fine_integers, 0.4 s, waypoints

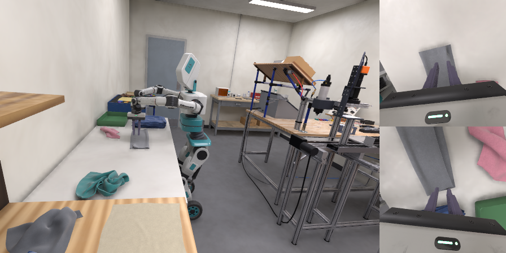R 535 -87 937, 0 -1 -100, 93 -37 0, 26. L 518 273 932, -1 0 -100, 100 -3 -1, 26. Base. Camera 397 1733 1455, -19 -94 -29, -98 17 9
53535,-8662,93674,25979,17606,-86,2629,51845,27273,93210,-22558,-21796,58,2608,0,0,0

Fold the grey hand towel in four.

54958,-2461,87810,23413,20968,34,2629,53383,23141,87423,-22310,-22115,-14,2548,5,-1,0
